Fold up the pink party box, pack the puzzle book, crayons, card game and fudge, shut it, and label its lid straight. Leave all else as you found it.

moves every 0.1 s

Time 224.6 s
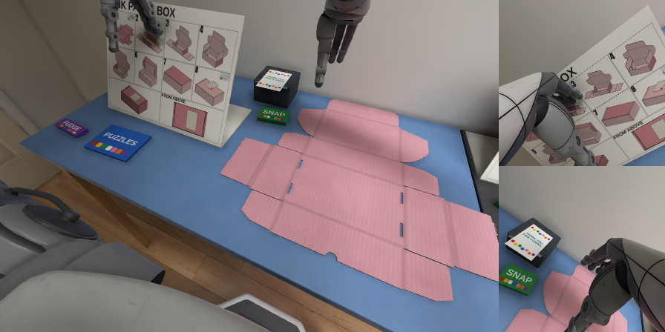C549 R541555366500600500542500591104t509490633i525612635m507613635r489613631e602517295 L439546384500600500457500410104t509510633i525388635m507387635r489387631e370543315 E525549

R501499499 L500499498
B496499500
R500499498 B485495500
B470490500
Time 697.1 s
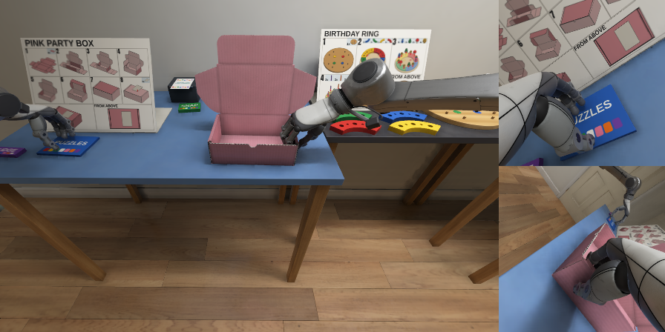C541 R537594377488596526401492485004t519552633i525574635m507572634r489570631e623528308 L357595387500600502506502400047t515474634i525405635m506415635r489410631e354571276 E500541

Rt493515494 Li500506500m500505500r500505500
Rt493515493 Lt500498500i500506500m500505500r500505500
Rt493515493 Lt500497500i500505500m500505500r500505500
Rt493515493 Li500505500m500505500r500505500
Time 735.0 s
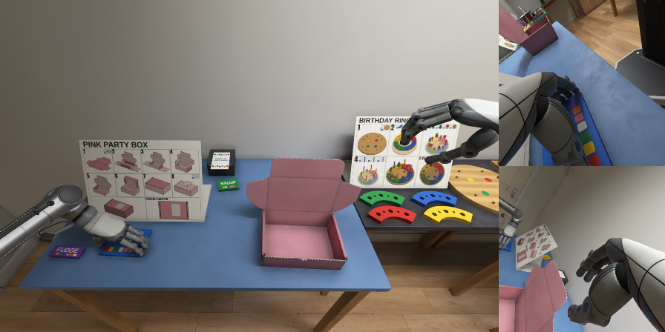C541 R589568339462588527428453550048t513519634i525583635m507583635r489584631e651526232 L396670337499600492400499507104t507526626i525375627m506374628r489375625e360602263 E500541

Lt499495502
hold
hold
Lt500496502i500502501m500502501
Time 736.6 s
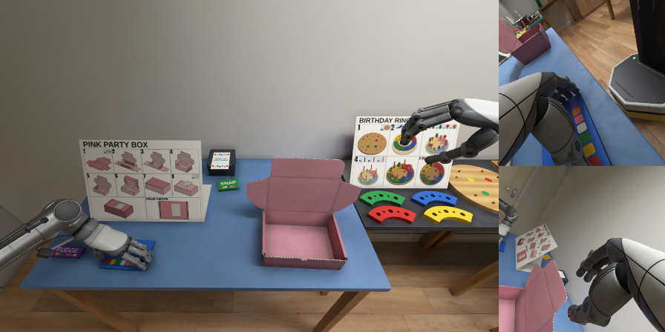C541 R589568339462588527428453550048t513519634i525583635m507583635r489584631e651526232 L403669325499600492400500509104t507527626i525376627m506375628r489376626e357601254 E500541

L510500484t500498501i500502501m500501500
L510499484499501499500t499499500i500503501r500503501
L509498484t499499500i500502500
L509499483
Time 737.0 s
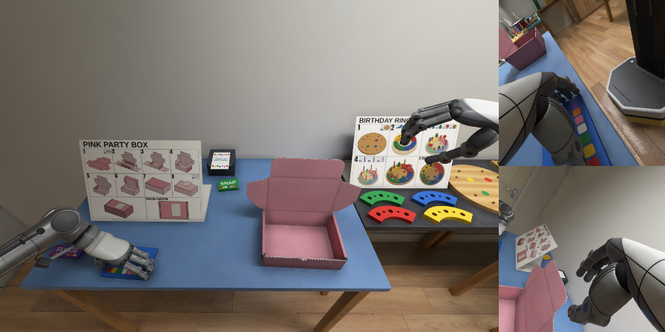C541 R589568339462588527428453550048t513519634i525583635m507583635r489584631e651526232 L407669318500600491401501510104t507527625i525377628m506376628r489378626e356600250 E500541

L510500483t499499500i500499500r500501500
L509500484500501500500
L508500484
L507500485t500501500m500499500
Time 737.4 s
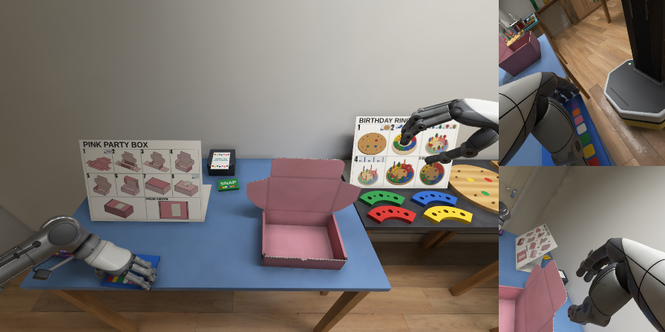C541 R589568339462588527428453550048t513519634i525583635m507583635r489584631e651526232 L411669312499600491401500511104t507527625i525376628m506376628r489377626e355599245 E500541

L507500487r499500500
L506501488500501499500
L506501489t500498501i500496498m500497498r500494496
L506500491
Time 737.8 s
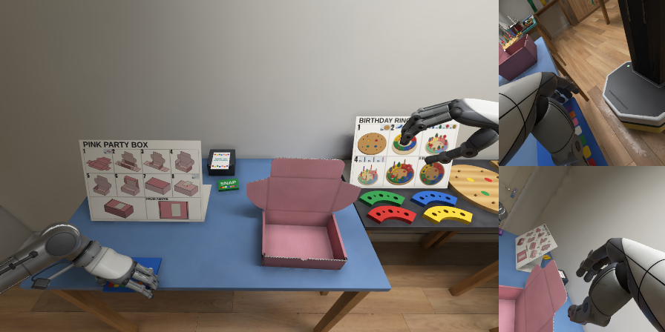C541 R589568339462588527428453550048t513519634i525583635m507583635r489584631e651526233 L414669307499600491401501512104t507528625i525374627m506374627r488375624e354599242 E500541

L498499502500500500500i500497498
L495499505t500498500
hold
hold
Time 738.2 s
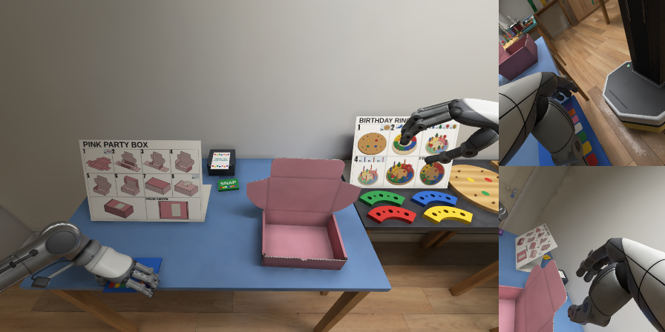C541 R589568339462588527428453550048t513519634i525583635m507583635r489584631e651526232 L413669308499600491401500512104t507525626i525373626m506372626r489372622e354599242 E500541

hold
L500499500500499500500
L500499501500498500500
L500499501500497500500
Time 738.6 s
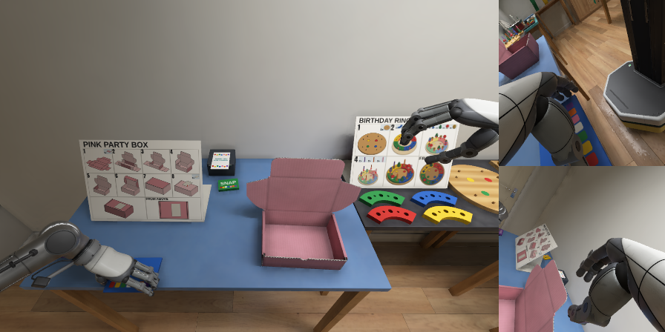C541 R589568339462588527428453550048t513519634i525583635m507583635r489584631e651526233 L413669309500600491400500510104t507524626i525372626m506372626r489372622e354599242 E500541

L500499500500497500500
L500499500500497500500
L500499501500497500500
L500499501500497500500
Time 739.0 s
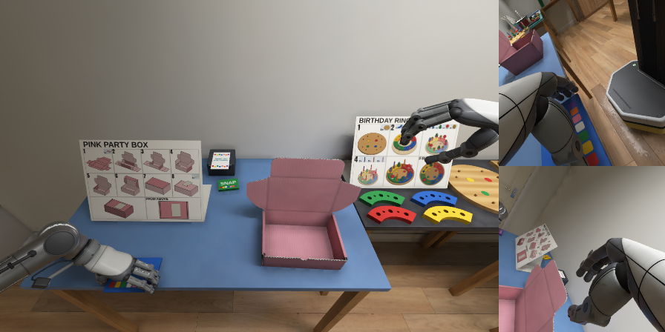C541 R589568339462588527428453550048t513519634i525583635m507583635r489584631e651526233 L413669309500600491400500505104t507524626i525372626m506372626r489372622e354599242 E500541

L500500502500497500500
L500501503500497500500
L500501503
L500502501500499500500
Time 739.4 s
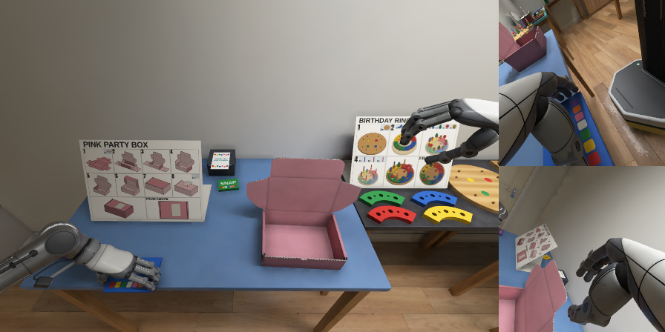C541 R589568339462588527428453550048t513519634i525583635m507583635r489584631e651526233 L413669311500600490400500502104t507524626i525372626m506372626r489372622e355600242 E500541

L500503499
hold
L500501499
L500501499i500501500
Lt500502499
Lt500499500i500503501r500502501
Lt500494502i500504502m500503500r500506504
Lt500490504i500506503m500504501
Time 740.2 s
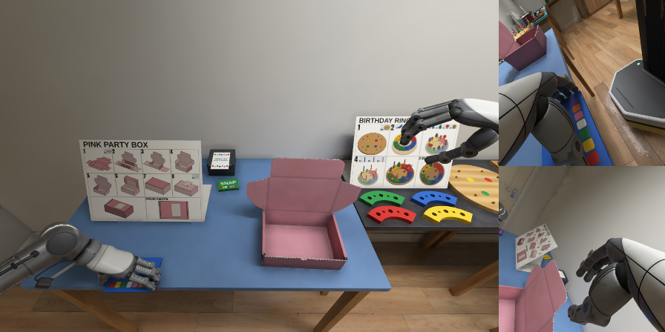C541 R589568339462588527428453550048t513519634i525583635m507583635r489584631e651526233 L413670311500600491400500501104t507524626i525373625m506372625r489373623e355600242 E500541

Lt499491504r500502501
Lt499491504r500503501
Lt500490504
Lt500490504r500502501
Lt500490504
Lt500490504
Lt500490504
Lt500490504
Lt500490504
Lt500490504
Lt500490504
Lt500490504
L500500499t500490504
Lt500490504
Lt500490504r500501500
Lt500490504
L500499499t500490504
Lt500490504
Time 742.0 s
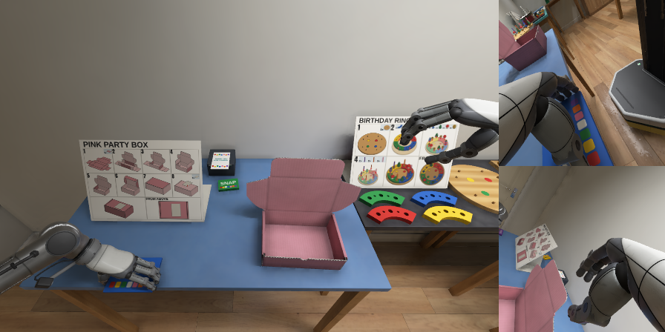C541 R589568339462588527428453550048t513519634i525583635m507583635r489584631e651526233 L414670311500600490400500501104t507524626i525374626m506372626r489373623e355600242 E500541

Lt500490503
Lt500494502i499503501
Lt499496501
Lt499497501m500502501
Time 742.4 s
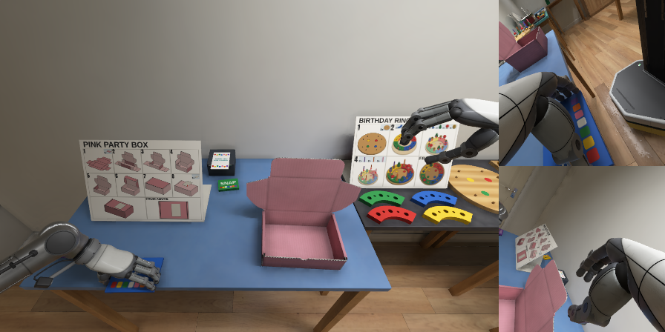C541 R589568339462588527428453550048t513519634i525583635m507583635r489584631e651526233 L414669311501600491400501501104t508521628i525375627m506372626r489373623e355600242 E500541

L499502499t499498501i500501501
L499503499t499502500i500499500m500501501r500500499
Lt499504498i500498499m500501500r500499499
Lt499504498i500498499
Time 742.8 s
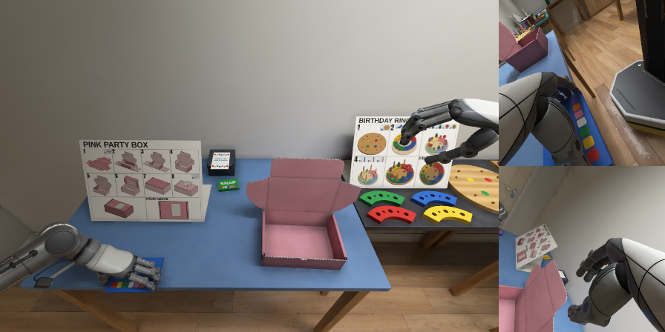C541 R589568339462588527428453550048t513519634i525583635m507583635r489584631e651526233 L414670311502600491400502501104t507523627i525374626m507371625r489372622e355600242 E500541

L500503498i500498499m500501501
L500502497500501502500i500498499
L499502495m500502502
L499502495500502502500
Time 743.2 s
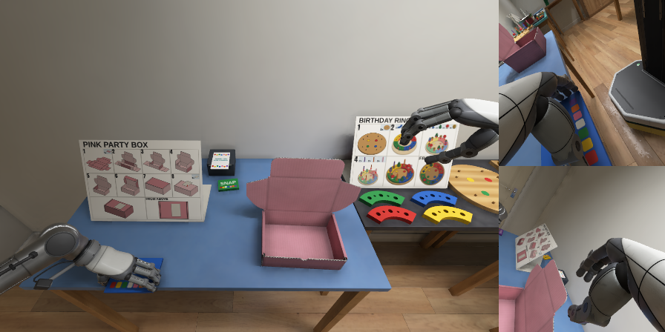C541 R589568339462588527428453550048t513519634i525583635m507583635r489584631e651526233 L414670309501600491400501502104t507526626i525371625m506371626r489372622e355600241 E500541

L499501494500503501500m500504502
L499499494i500501501m500503501
L499499493500502500500
L499500494500503500500
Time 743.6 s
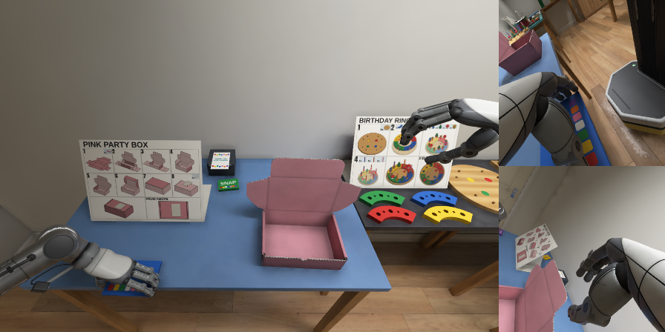C541 R589568339462588527428453550048t513519634i525583635m507583635r489584631e651526233 L413670307500600491400501506104t507526626i525372625m506372626r489372622e354599240 E500541

L499500494500503501500i500501500
L499499494500503501500
L499499494500503500500i500501500
L499500495
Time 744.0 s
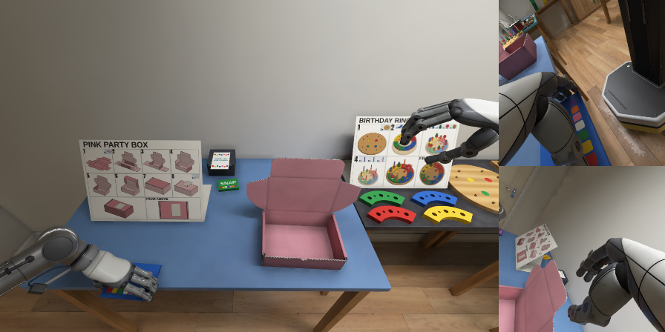C541 R589568339462588527428453550048t513519634i525583635m507583635r489584631e651526233 L413670305499600491401500511104t507526626i525372625m506372626r489372622e354598240 E500541

L500500496500501500500t500499500m501503500
L500500496500502500500
Li500501501
L500499499m500503501
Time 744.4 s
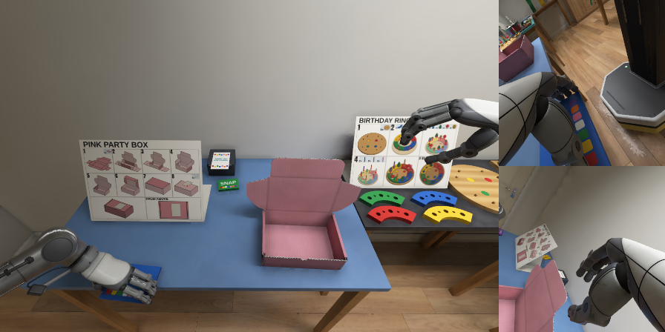C541 R589568339462588527428453550048t513519634i525583635m507583635r489584631e651526233 L413670304499600491401500512104t507525626i525372625m507372625r489372622e354598240 E500541

Li500502501
Lt500501500
Lt500503499i500501500m500502500r500499499
Lt499505498i500498498m500500498r500497497
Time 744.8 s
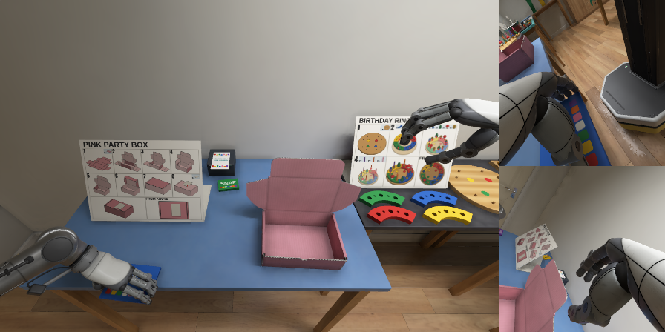C541 R589568339462588527428453550048t513519634i525583635m507583635r489584631e651526233 L413670304499600491401500512104t507527625i525373625m507373625r489371621e354598240 E500541

Lt499505498i500497497m500498498
Lm500498497
Lt500501499m500497499r500499500
Lt500503498
hold
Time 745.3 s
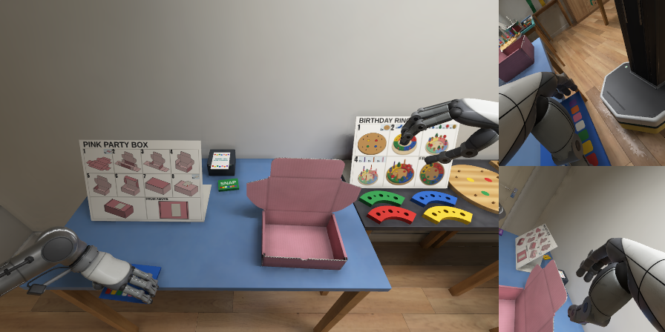C541 R589568339462588527428453550048t513519634i525583635m507583635r489584631e651526233 L413670304499600491401500512104t506530624i525370622m507369623r489368619e354598240 E500541

hold
L500500499
L500501499500499501500
L500501499
L501501498
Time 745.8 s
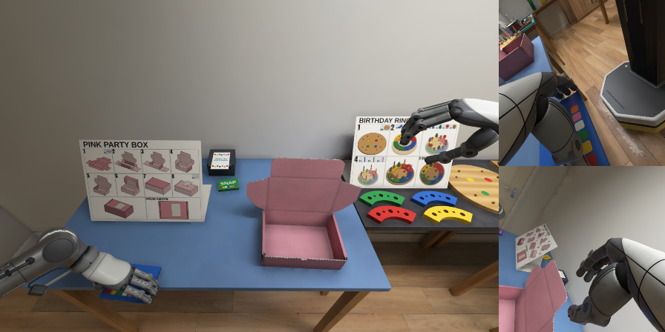C541 R589568339462588527428453550048t513519634i525583635m507583635r489584631e651526233 L413671304498600491401500511104t506530624i525370622m507369623r489368619e354598240 E500541

L501501498
L500501499
hold
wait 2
L500500499t501495502i500502502m500503503r500504503
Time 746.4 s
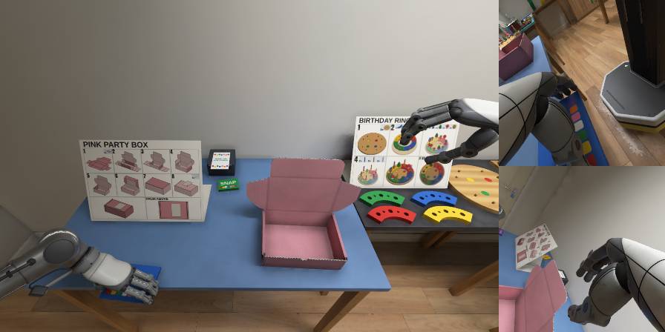C541 R589568339462588527428453550048t513519634i525583635m507583635r489584631e651526233 L413671304498600491401500511104t506530624i525370622m507369623r489368619e354599239 E500541

L500501499t501494503i500503503m500505504r500506504
Lt500498501i500504503m500505504r500506504
Lt500502499i500505504r500505504
Lt499499501i500501501m500502500r500501500
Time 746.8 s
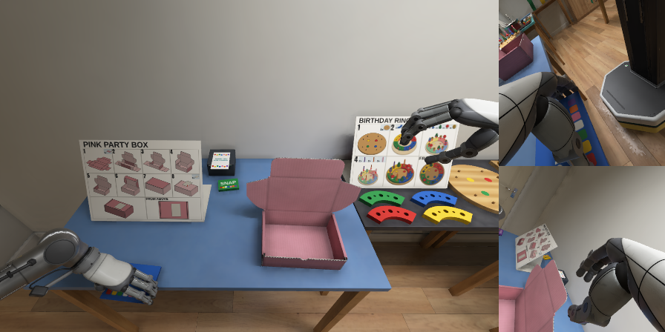C541 R589568339462588527428453550048t513519634i525583635m507583635r489584631e651526233 L413671304498600491401499512104t506529624i525373626m507373627r489373623e354599240 E500541

Lt499490505i500503501m500502500r500502501
Lt499482508i499506501m500504500r499502501
Lt499482508i499507502r499502501
Lt499483507i499508503m500506502r499504501
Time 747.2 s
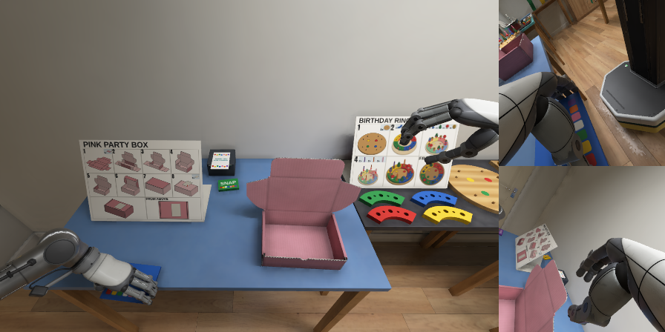C541 R589568339462588527428453550048t513519634i525583635m507583635r489584631e651526233 L413671304498600491401499512104t507527626i525374625m507373626r489373623e354599239 E500541

Lt499483507
Lt499483507r499503501
Lt499483507r499502501
Lt499483506
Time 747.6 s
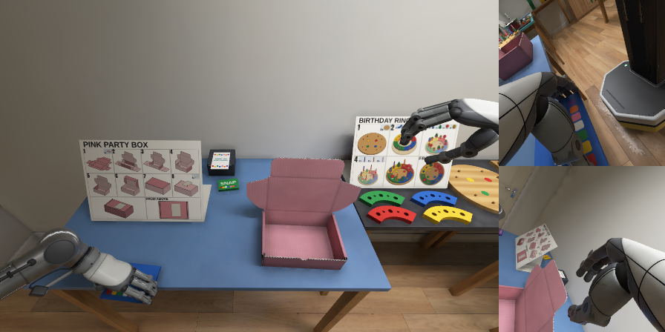C541 R589568339462588527428453550048t513519634i525583635m507583635r489584631e651526233 L413671304498600491401499512104t507527626i525374626m507374627r489373623e354599240 E500541

Lt499483506i500508503
Lt499483506
Lt499484506
Lt499484507
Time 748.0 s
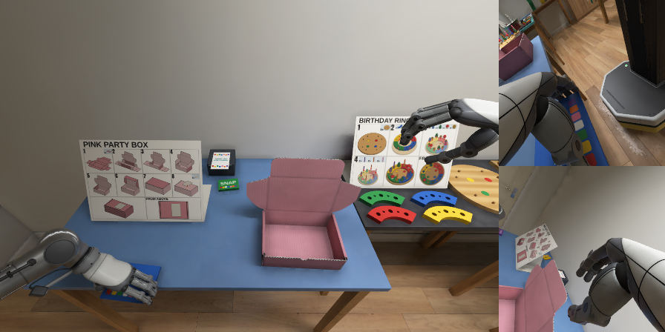C541 R589568339462588527428453550048t513519634i525583635m507583635r489584631e651526233 L413671304498600491401499512104t507526626i525374626m507373627r489373623e354599239 E500541

Lt499484507
Lt499483506
Lt499483506
L500499500t499483506
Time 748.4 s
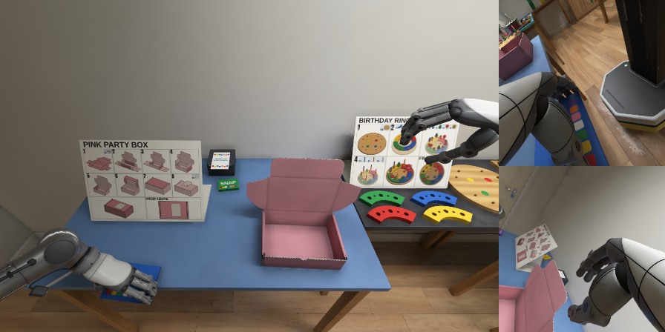C541 R589568339462588527428453550048t513519634i525583635m507583635r489584631e651526233 L413671304498600491401499512104t507526626i525374626m507373627r489373623e354599240 E500541

L501493500t499484506m500507501
L502487502t499484506
L505488506t499484506
L508492511t499484507m500506502
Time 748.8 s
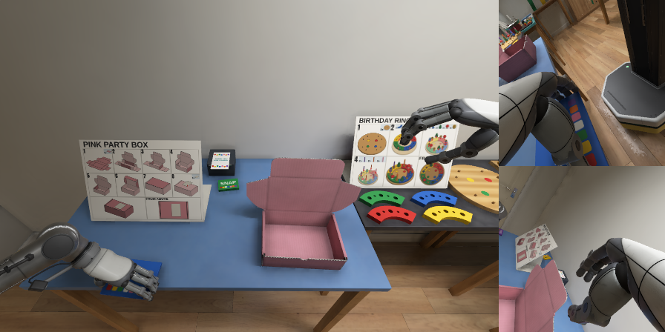C541 R589568339462588527428453550048t513519634i525583635m507583635r489584631e651526233 L415667306498600491401499512104t507526626i525374626m507374627r488373623e354597241 E500541

L511493515t499484507
L512494516t499483507
L512494516t499486503i499512507m500511506r501501501
L513493516t499485500i500512506r501501501
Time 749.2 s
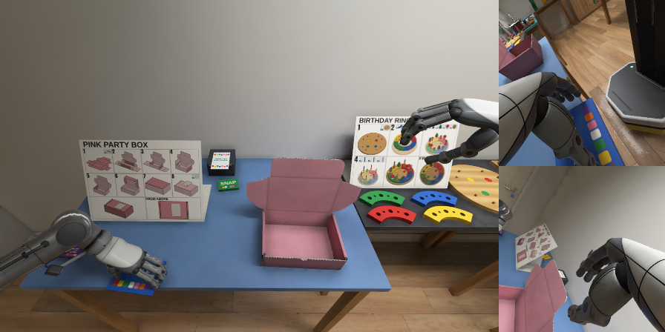C541 R589568339462588527428453550048t513519634i525583635m507583635r489584631e651526232 L420665313498600490401499511104t509506634i524386632m507384632r489376624e356601248 E500541

L496501495t500499500i500492497m500497500r500501501
L490504487t499507499i501490496m500495499r500504503
Lt498510499i500494499m500499501r500504503
Lt500503500r500505503
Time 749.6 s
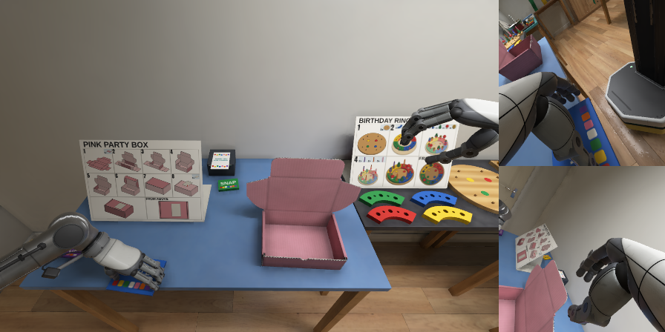C541 R589568339462588528428453550048t513519634i525583635m507583635r489584631e651526233 L419665311499600491401500511104t509511633i525380631m507383633r489380627e355600247 E500541

Lt500497501i500504503m500505503r500505503
Lt501495501i500505503m500505502r500505503
Li500506503m500505501r500505503
Lt500499500i500506503m500505501r500505502
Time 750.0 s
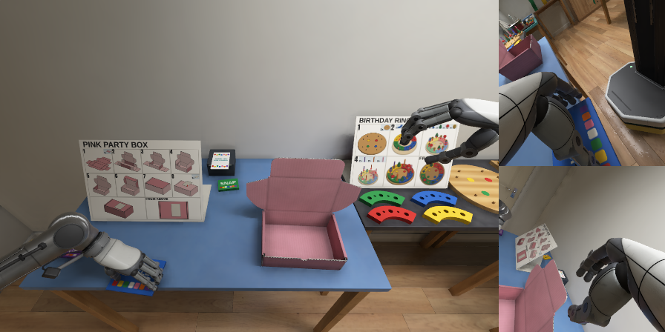C541 R589568339462588527428453550048t513519634i525583635m507583635r489584631e651526232 L419665311498600491401500511102t509506634i525386634m507389635r489386631e355600247 E500541

Lt500502500i500505502m500505500r500506501
Li500505501m500505500r500505500
Lt500499500m500504500r500504500
Lt501495500i500503499m500505500r500504500
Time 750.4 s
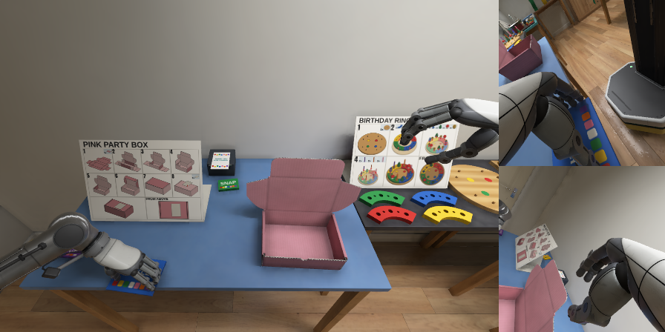C541 R589568339462588527428453550048t513519634i525583635m507583635r489584631e651526232 L419665311498600491401500511097t509506634i525393636m507395635r489392632e355600247 E500541

Li500503500m500505500r500504500
Lt501497500i500504500m500505500r500504500
Lt501496500i500505500m500505500r500504500
Lt501496500m500505500r500504500
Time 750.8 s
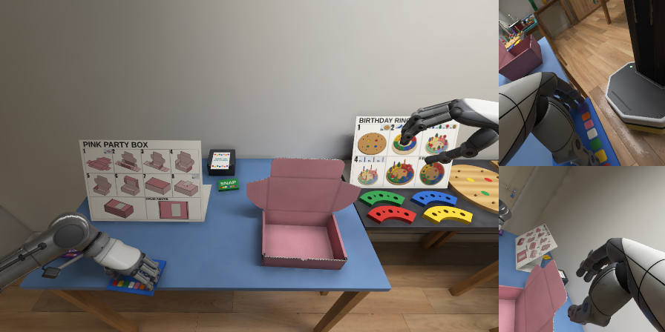C541 R589568339462588527428453550048t513519634i525583635m507583635r489584631e651526233 L419665311498600491401500511084t510501634i525399636m507402635r489398632e355600247 E500541

Lt501496500i500504500m500505500r500504500
Lt501496500i500504500m500505500r500504500
Lt501496500i500504500m500505500r500504500
Lt501496500i500504500m500505500r500504500
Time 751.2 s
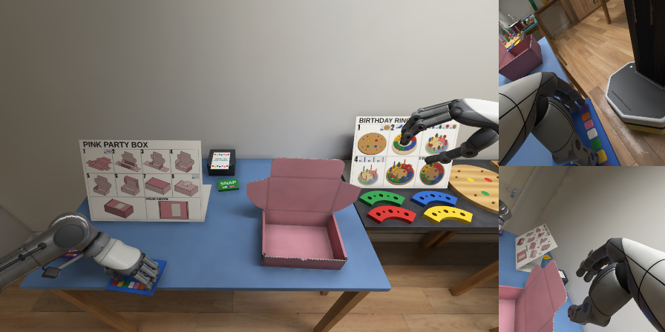C541 R589568339462588527428453550048t513519634i525583635m507583635r489584631e651526233 L419665311498600491401500511074t511495634i524403636m507408635r489403631e355600247 E500541

Lt501496500i500504500m500505500r500505500
Lt501495500i500504500m500505500r500505500
Lt501495500i500504500m500505500r500505500
Lt501495500i500504500m500505500r500505500
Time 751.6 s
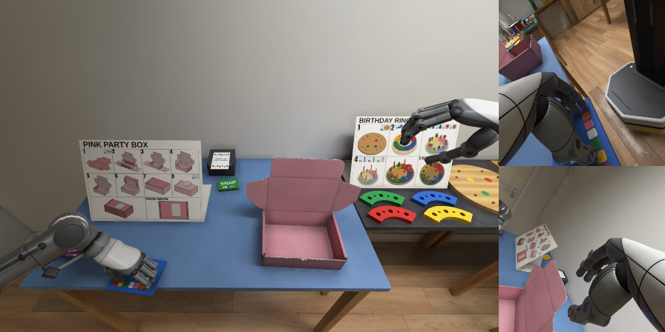C541 R589568339462588527428453550048t513519634i525583635m507583635r489584631e651526233 L419665311498600491401500511062t512490634i524408636m507414635r489409631e355600247 E500541

Lt501495500i500504500m500505500r500505500
Lt501495500i500505500m500505500r500505500
Lt501496500i500505500m500505500r500505500
Lt501496500i500505500m500505500r500505500
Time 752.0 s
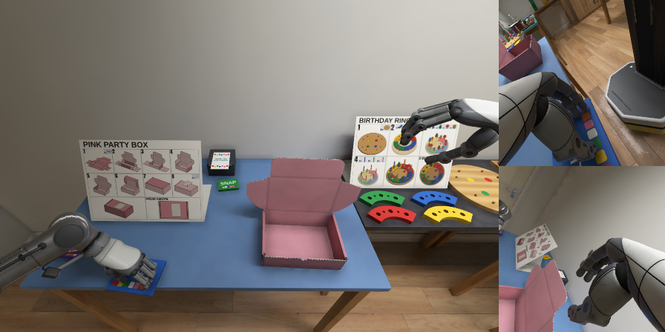C541 R589568339462588527428453550048t513519634i525583635m507583635r489584631e651526233 L419665311498600491401500511051t513484634i524414636m507421635r489415632e355600247 E500541

Lt501496500i500505500m500505500r500505500
Lt501496500i500505500m500505500r499505500
Lt501496500i500505500m500505500r499505500
Lt501496500i500505500m500505500r500505500
